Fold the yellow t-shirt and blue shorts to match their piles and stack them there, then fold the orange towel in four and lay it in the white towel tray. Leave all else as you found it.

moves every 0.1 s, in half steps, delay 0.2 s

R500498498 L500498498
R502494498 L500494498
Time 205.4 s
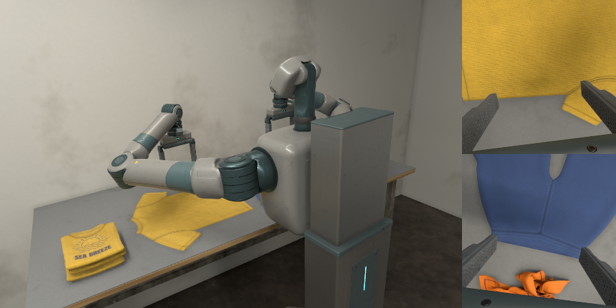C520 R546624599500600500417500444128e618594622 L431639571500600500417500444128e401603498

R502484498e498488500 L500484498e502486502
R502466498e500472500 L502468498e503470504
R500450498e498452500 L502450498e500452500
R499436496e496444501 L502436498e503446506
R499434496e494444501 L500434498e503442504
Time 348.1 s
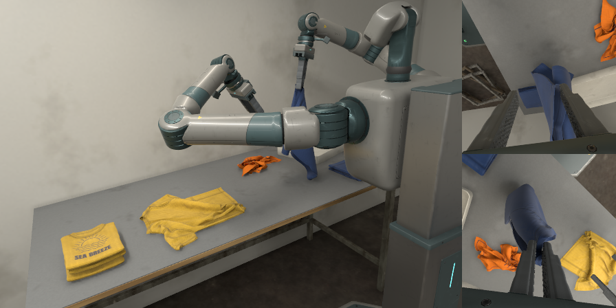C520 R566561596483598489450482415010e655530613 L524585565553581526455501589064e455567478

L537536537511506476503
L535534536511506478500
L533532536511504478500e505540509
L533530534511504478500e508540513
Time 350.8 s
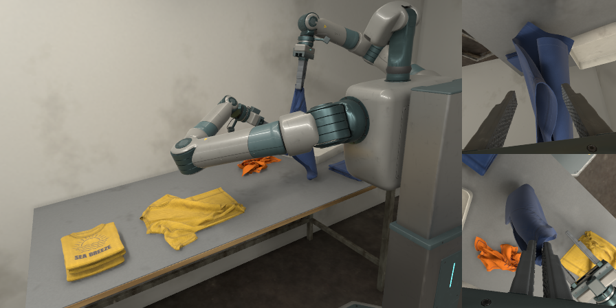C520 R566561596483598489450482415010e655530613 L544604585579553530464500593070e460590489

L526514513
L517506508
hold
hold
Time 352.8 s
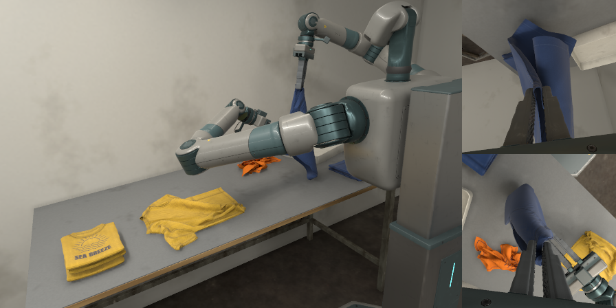C520 R566561596483598489450482415010e655530613 L550608588579553530464500593013e462592492

hold
hold
L504498499500500500495
L504498499500500500495e501498504
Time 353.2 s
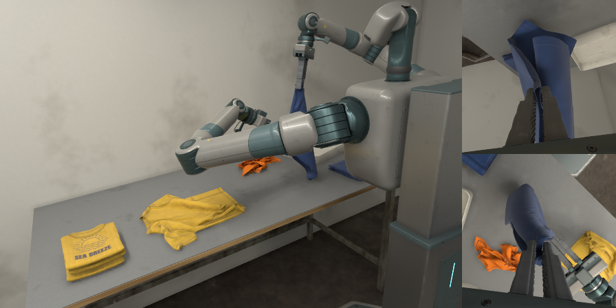C520 R566561596483598489450482415010e655530613 L550608588579553530464500593010e462592492

Le501498504
hold
hold
hold
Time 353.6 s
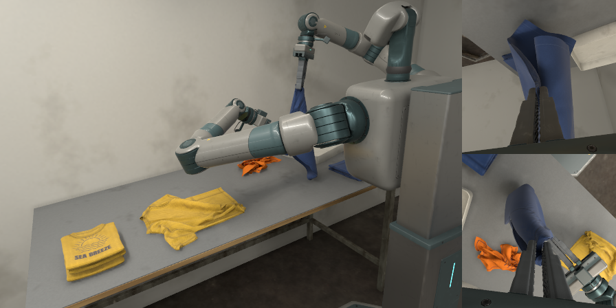C520 R566561596483598489450482415010e655530613 L550608588579553530464500593004e462592493

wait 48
R502494500e500496500 L502494500
R502484500e500484500 L502484500e500486502
R504468497e500468500 L502468498e500470502
R504450497e500456500 L502450498e500456502
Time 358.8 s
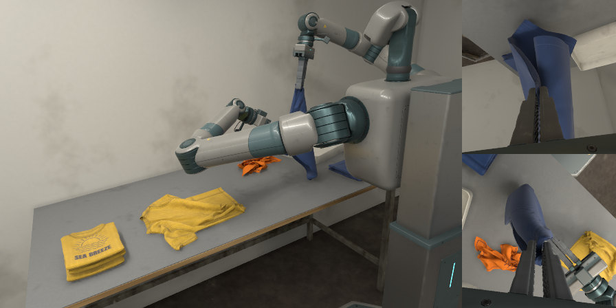C520 R566561596483598488450481415010e655529613 L550607588579553530464500593004e462591493

R504436497e498446498 L504436497e501446504
R504434497e496444499 L504434497e501444504
R502436498e496446499 L504436499e501444504
R502442500e496448501 L502442500e501448504
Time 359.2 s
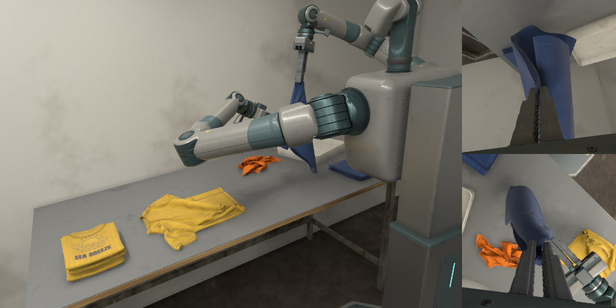C520 R566551596483598489450481415010e655520613 L550598588579553530464500593004e461582493

R502444500e498450500 L502444500e503448504
R504446499e498450502 L502446500e502450502
R504444497e498448502 L504444497e502448502
R504444497e500448502 L504446497e502448502
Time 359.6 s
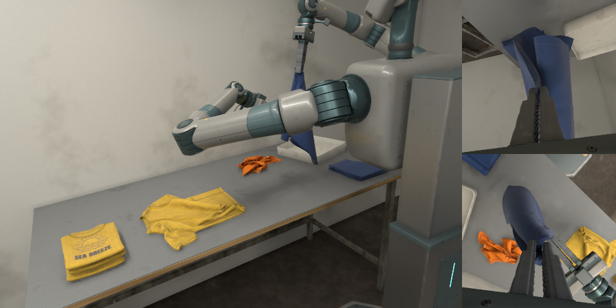C520 R566542596483598489450482415010e655511613 L549589588579553530464500593004e461573493

R504452497e501454504 L504454497e502450500
R504468497e501470504 L504470499e500468500
L502486500e503486504
Le500498502
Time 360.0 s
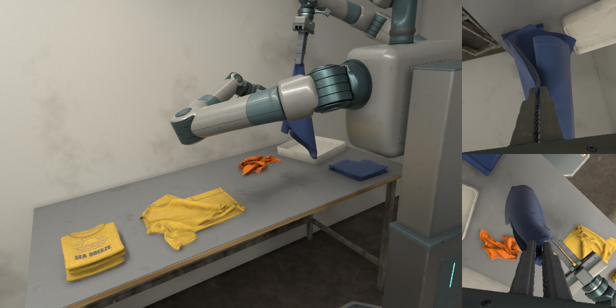C520 R566534596483598489450482415010e655502613 L550581588579553530464500593004e461564492

R502496500 L502496500
hold
hold
hold
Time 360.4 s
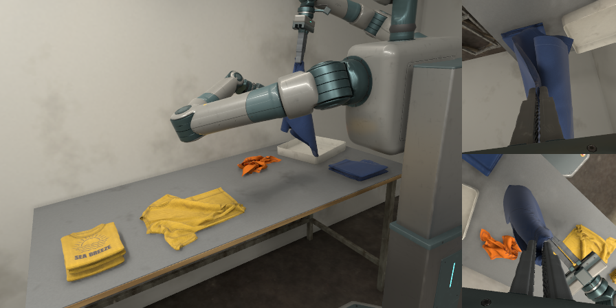C520 R566534596483598488450481415010e655502613 L549581588579553530464500593004e461564493

hold
B498499500
B490496502
B476490504
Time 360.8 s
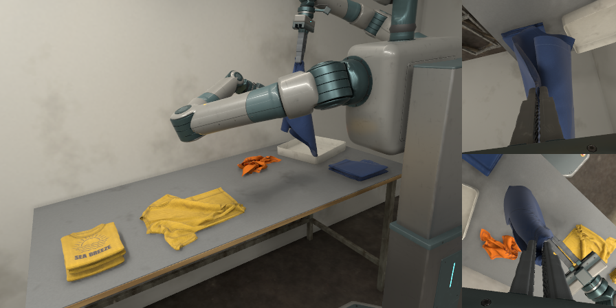C520 R566534596483598489450482415010e655502613 L550581588579553530464500593004e462564492

B463485506
B454481507
B450479508
B452480508
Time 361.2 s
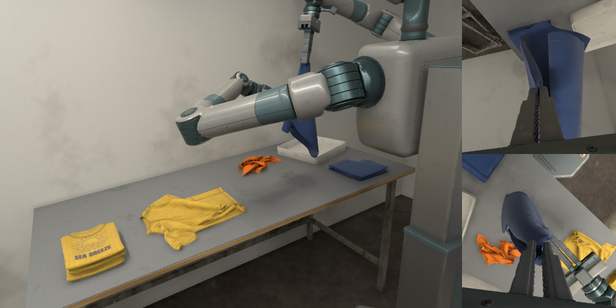C520 R576534584484598488452482414010e665501603 L559581576579553532463500593004e473564479

B459483507
B471488505
B485493503
hold
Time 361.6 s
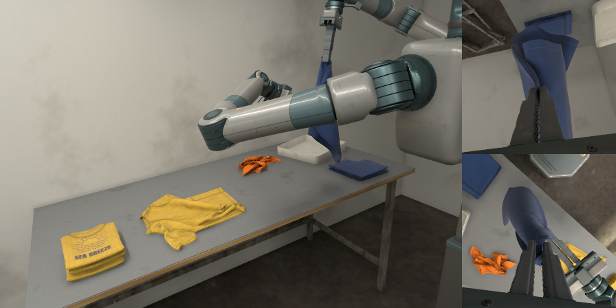C520 R589533570483598488454482413010e676502591 L573580561578554534460500592004e488564463

hold
hold
hold
hold
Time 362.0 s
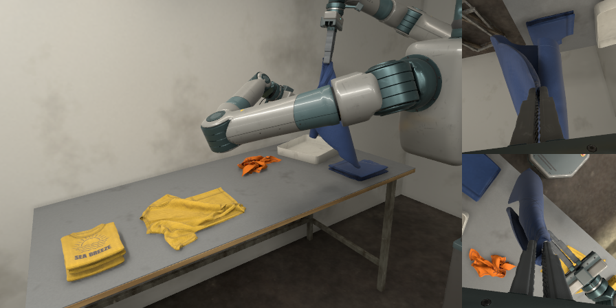C520 R588535571484598487454481413010e677502590 L572581562578553533460501592004e488564463

hold
hold
hold
hold
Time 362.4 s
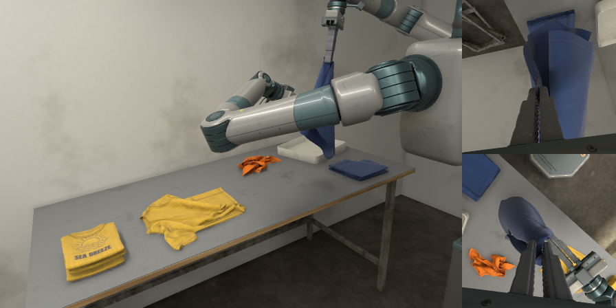C520 R589534569483598488454482413010e677502590 L573580561578553534460500592004e488564462

hold
hold
hold
hold
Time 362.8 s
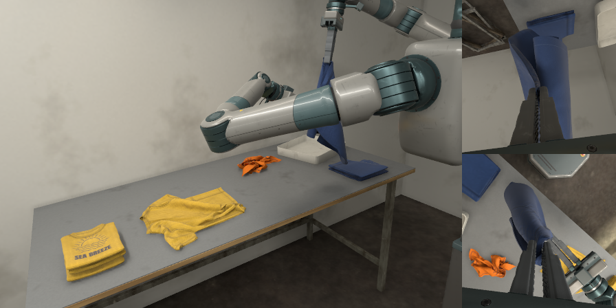C520 R589534570484598488454482413010e677502590 L573581561578553533460500592004e488564462

hold
R501504506498506500500 L496500503498500502500
R499508510498512500500 L493500505499500504500
R498512512498518500500 L489498508499498508500
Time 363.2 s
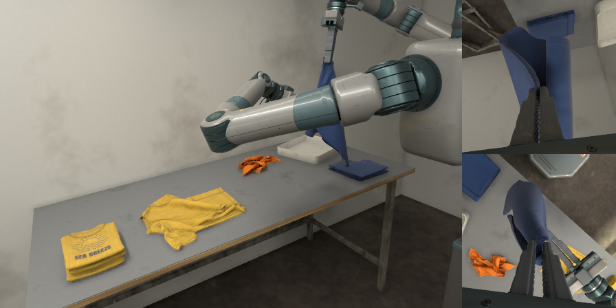C520 R589534570484598488453481414010e677502590 L572581562578554533460500592004e488564462

R496514515498520500500 L487498510499498508500
R496516515498522500500 L483496510497498510500
R496516517496524501500 L481498511497498510500
R495518519496526501500 L479498511497498510500
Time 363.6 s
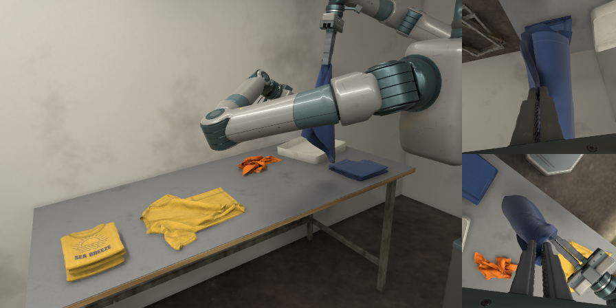C520 R588537572482598488444480420010e677503591 L570581563575557533460499592004e488562464

R493520521496526501500 L477500511498498512500
R493522521498528500500 L478498513498496512500
R491522521498530500500 L476498513496496513500
R491522523496532501500 L474498514496496513500
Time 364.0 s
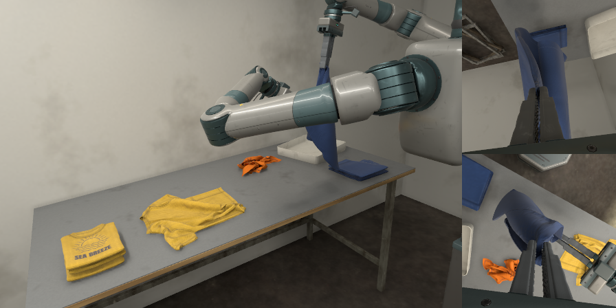C520 R586540576481598489432479430010e678505591 L566581565571562533459498591004e488559466

R491524525496534501500 L472498516496498515500
R492526527496534501500 L472498516496498515500
R490526528496536501500 L470498518496496517500
R490526530496536501500 L470498516496496517500
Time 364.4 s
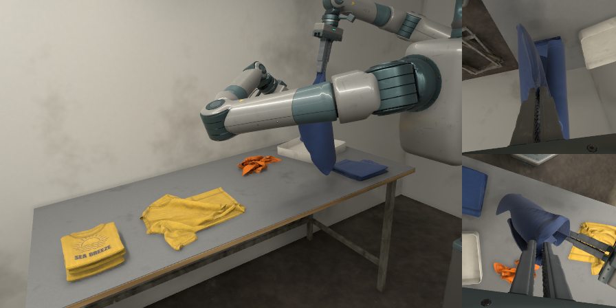C520 R584545580479597491420478444010e678507592 L560581568565568533457497590004e488556468

R490526530496538501500 L470498516496496517500
R488528530496538501500 L470498516496496517500
R488528530496540501500e496510503 L468500517496496517500
R488530532494540501500e496510503 L466498519496496517500
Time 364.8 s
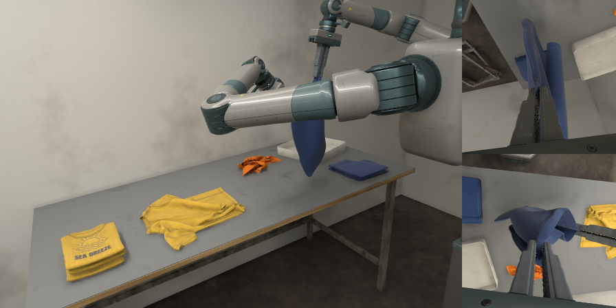C520 R582550586478597493410477464010e678509593 L555581571558575532456496590004e489552471

R488530532494540503500 L466500519496496517500
R488530532496540501500 L466498519496496517500
R488530532496542501500 L466498519497496519500
R488530532496542501500 L466498519495496519500
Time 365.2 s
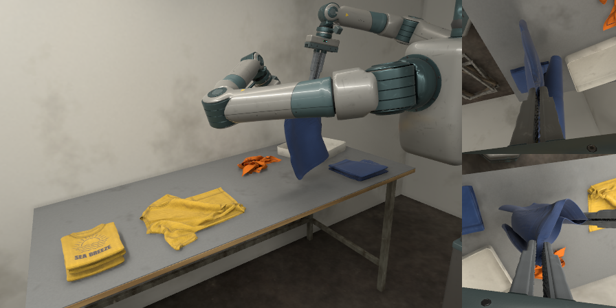C520 R579555591476597495404476486010e678510593 L549581574550581531454494589004e490549475

R488530532496542501500 L464498519495496519500e510474527
R488530532496542501500 L466498519494496517500e509472525
R488530532494540501500 L464498519496496517500
R488530530494540501500 L466498519496496517500
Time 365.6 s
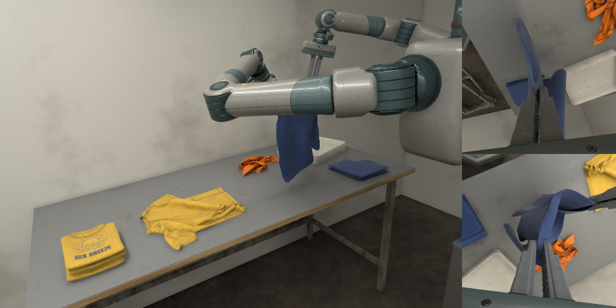C520 R577561597476597498404476511010e677513593 L543582578541586530453492588004e491544479

R490530530496540501500 L466496519496496517500
R490530530496540501500 L466498519496496517500
R490528530496538501500 L466496519496496517500
R490528530496538501500 L468498517496496517500
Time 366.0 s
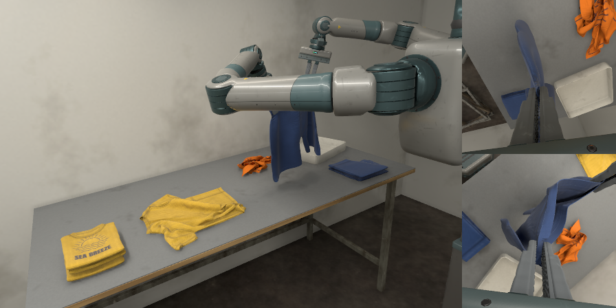C520 R574566602476597501409477534010e675515593 L536582581532590528452490587004e492541482

R490528530496538501500 L470498516496498517500
R490526528496536501500 L470498514496498517500
R490524528496534501500 L470498514496498517500
R489524526496532501500 L474498514498496514500
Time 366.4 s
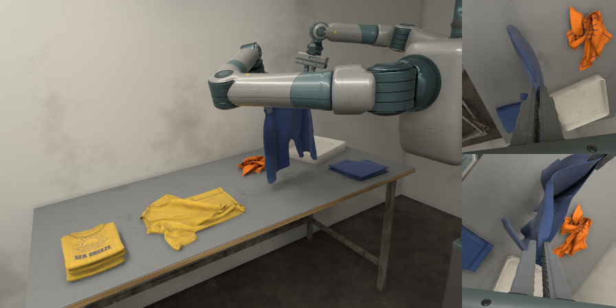C520 R572571607476597503419478554010e672517593 L530582584523594526452487587004e494538486

R491524525498532500500 L474498516498496514500
R491522523498532500500 L476498513498496512500
R493520521498530500500 L476498513498498512500
R493520519498528500500 L477498511498498512500
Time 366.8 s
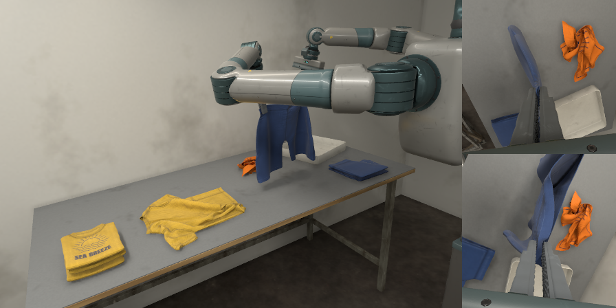C520 R570576612477597505430480569010e669519593 L525582587515596525452485586004e496536489

R495518519498526500500 L479498511498498512500
R495518519498524500500 L481498511497498510500
R496516517498522500500 L481498509497498510500
R496514517498520500500 L483498508497498508500
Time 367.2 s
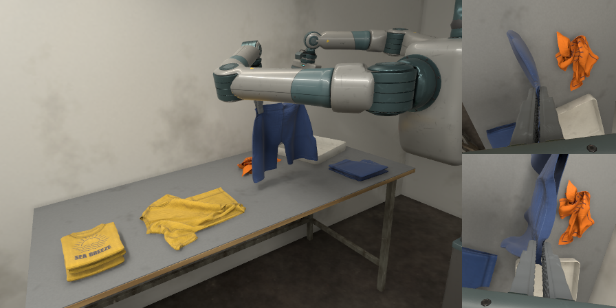C520 R568579615478597507442481579010e666520593 L521582589509597523452484586004e498534492

R496512513498518500500 L485496508497498508500
R497508510498514500500 L490496503499498506500
hold
L500498498
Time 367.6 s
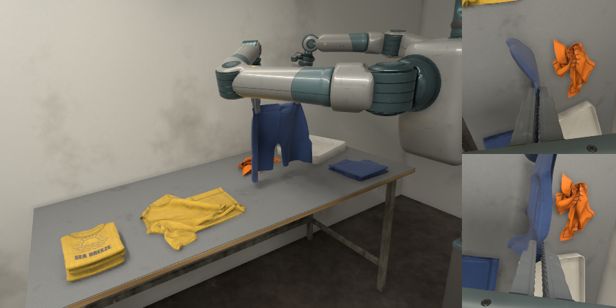C520 R567582618479597508451482585006e664522592 L519582591504597522452483586004e499533494

hold
R504496497502500500500
hold
hold
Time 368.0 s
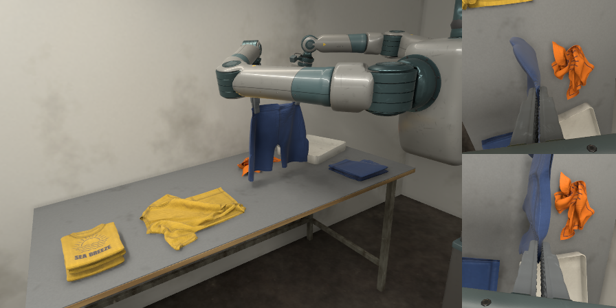C520 R567582618479597508452482586006e664522592 L518582591504597522452482586004e499533494

hold
hold
hold
hold
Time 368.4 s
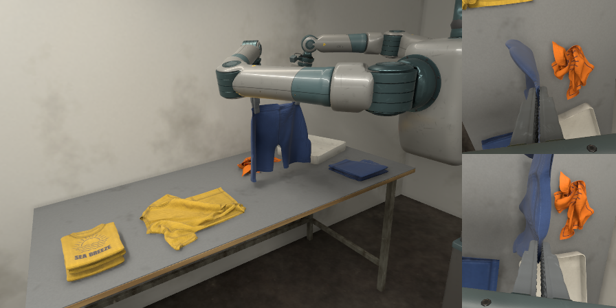C520 R567582618479597508452482586006e664522592 L518582591504597522452482586004e499533494

hold
hold
hold
hold
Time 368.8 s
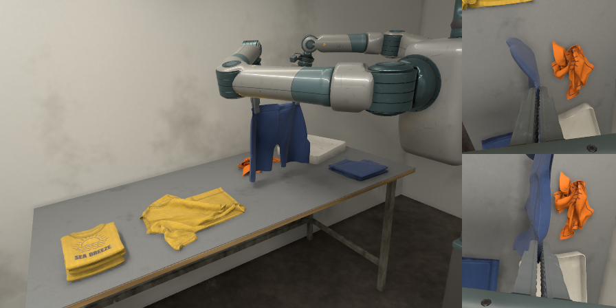C520 R567582618479597508452482586006e664522592 L518582591504597522452482586004e499533494

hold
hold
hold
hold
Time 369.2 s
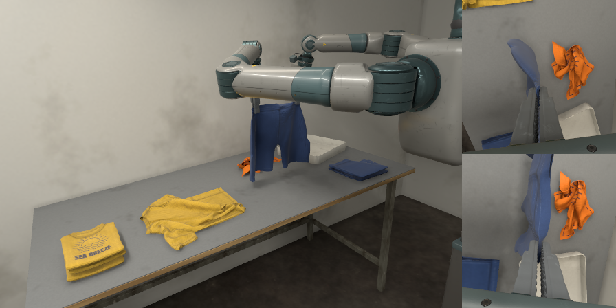C520 R567582618479597508452482586006e664522592 L518582591504597522452482586004e499533494

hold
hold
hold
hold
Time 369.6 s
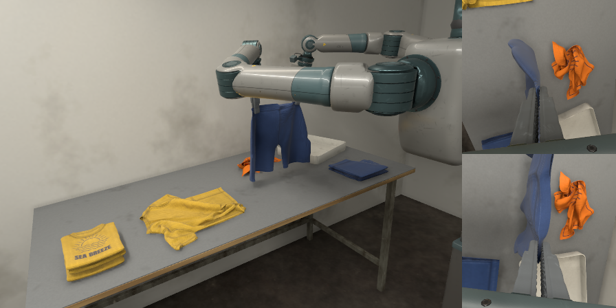C520 R567582618479597508452482586006e664522592 L518582591504597522452482586004e499533494

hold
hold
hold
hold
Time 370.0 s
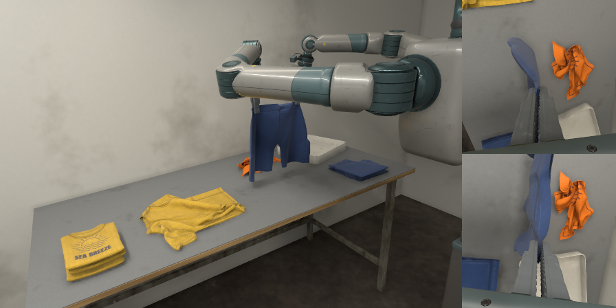C520 R567582618479597508452482586006e664522592 L518582591504597522452482586004e499533494

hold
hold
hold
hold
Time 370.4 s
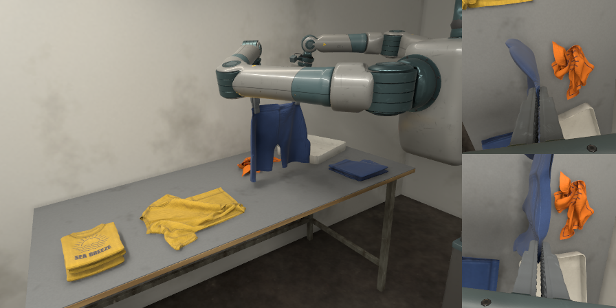C520 R567582618479597508452482586006e664522592 L518582591504597522452482586004e499533494

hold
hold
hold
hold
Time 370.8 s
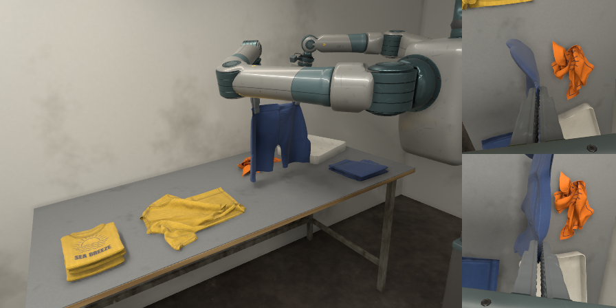C520 R567582618479597508452482586006e664522592 L518582591504597522452482586004e499533494

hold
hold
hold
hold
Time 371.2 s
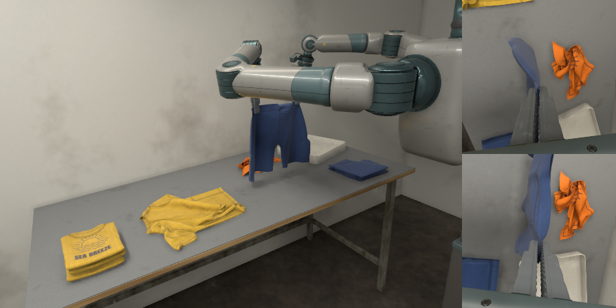C520 R567582618479597508452482586006e664522592 L518582591504597522452482586004e499533494

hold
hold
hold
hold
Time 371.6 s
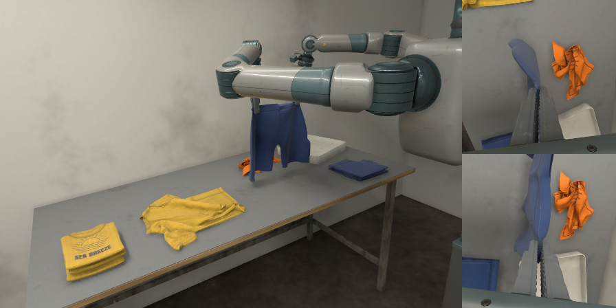C520 R567582618479597508452482586006e664522592 L518582591504597522452482586004e499533494

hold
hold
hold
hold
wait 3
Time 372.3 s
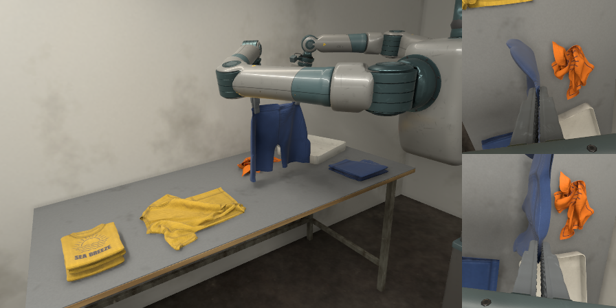C520 R567582618479597508452482586006e664522592 L518582591504597522452482586004e499533494

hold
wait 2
R504500499501494496500 L502498498497504505500
R504500499503490492500 L502498498493510507500
R504502499504484485500 L502500498491516511500
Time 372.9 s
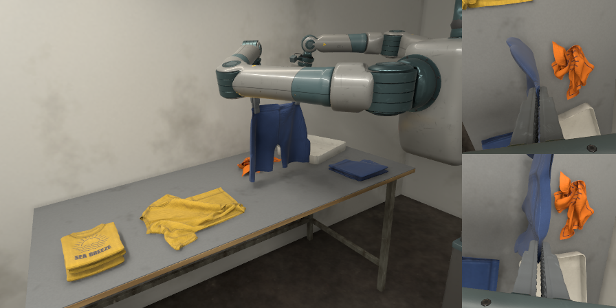C520 R567582618479597508452482586006e664522592 L518582591504597522452482586004e499533494

R504502497506480483500 L502502498488522514500
R504504497505476479500 L502502498486524516500
R504502497507474477500 L502502498484526516500
R504502499507472477500 L504502497484528516500
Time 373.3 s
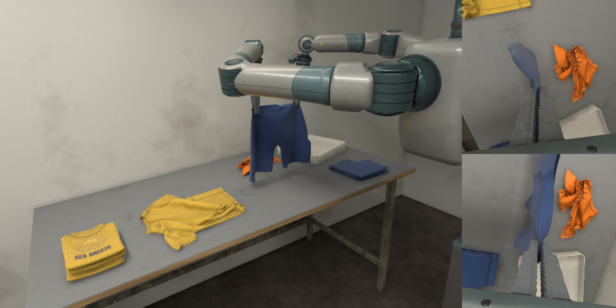C520 R567583618486599509442485580006e658521590 L518583591499599516461485591004e502531498

R504502499507472477500 L502502498484528518500e534480540
R504502499507474477500 L502502498484528518500
R504502497507476477490 L502500498484524516500
R506500497505478481500 L504500497488522514500
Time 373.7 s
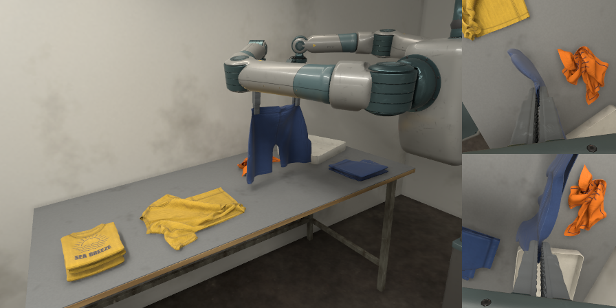C520 R567584618497599511429491569006e650520586 L518584591492599508477491597004e507528503

R506500497506482485500 L502500498489518512500
R506500497503488490500 L502500498493512509500
hold
hold
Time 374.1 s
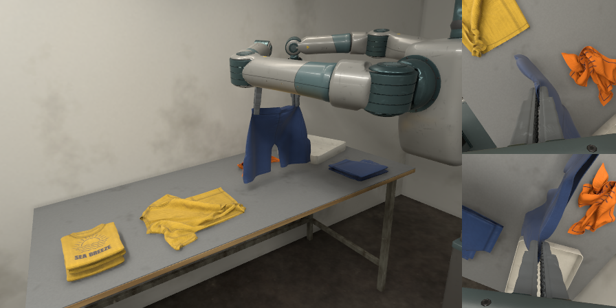C520 R567584618506599514420497560005e644519583 L518584591485599502490497599004e510527507

hold
hold
hold
hold
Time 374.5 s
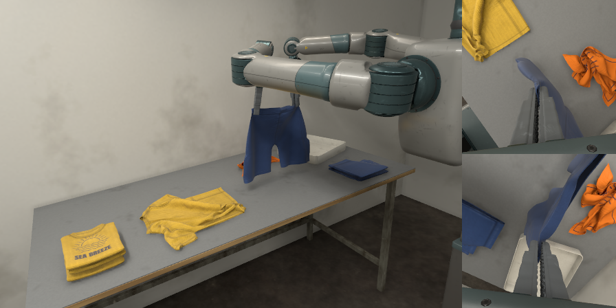C520 R567584618508599514419498559005e644519583 L518584591484599501492498600004e510526507

hold
hold
hold
hold
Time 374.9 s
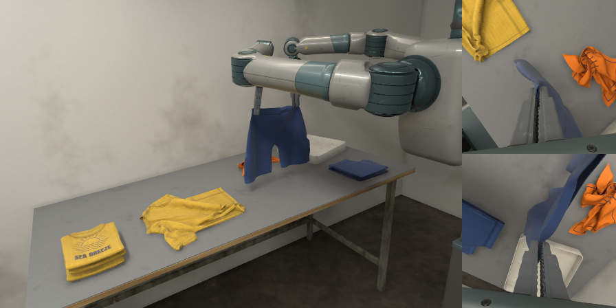C520 R567584618508599514419498559005e644519583 L518584591484599501492498600004e510526507

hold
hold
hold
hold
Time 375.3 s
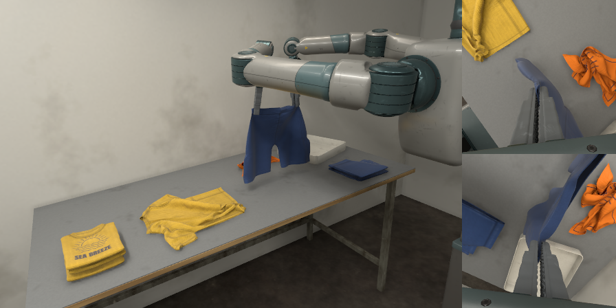C520 R567584618508599514419498559005e644519583 L518584591484599501492498600004e510526507

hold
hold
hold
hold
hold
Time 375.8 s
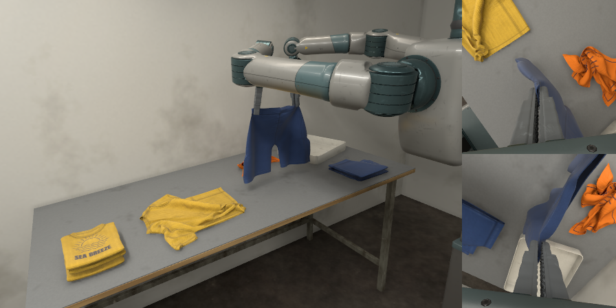C520 R567584618508599514419498559005e644519583 L518584591484599501492498600004e510526507

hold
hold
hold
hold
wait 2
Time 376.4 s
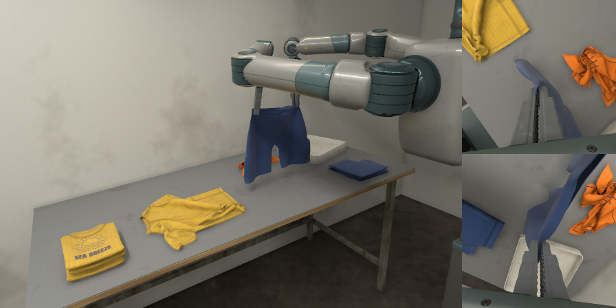C520 R567584618508599514419498559005e644519583 L518584591484599501492498600004e510526507

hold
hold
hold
R500508498502500500500 L499506496
R498516498504500501500 L497516496502500502500
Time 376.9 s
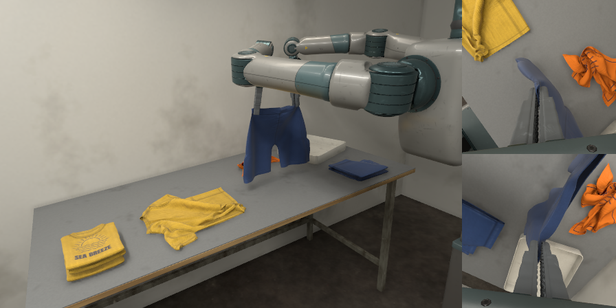C520 R567584618508599514419498559005e644519583 L518584591484599501492498600004e510526507

R496526499 L494526497
R494530499504498501500 L494530497503500504500
R495532497504498501500 L494532497503500504500
R497534494 L495534495505500503500
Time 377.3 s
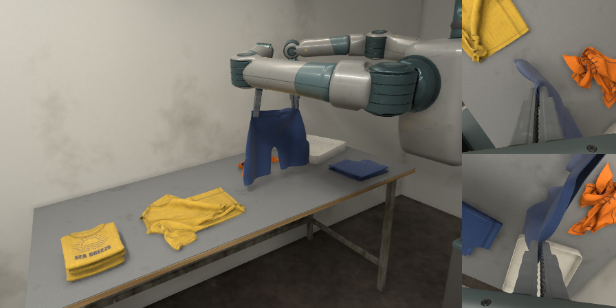C520 R566588618507598516419496559005e643521583 L517588591483599502492496600004e509529506

R501536494504500501500 L497536492
R503536492 L500536488504500501500
R508536485504500501500 L508536483
R513536476e517514508 L513534476502500502500
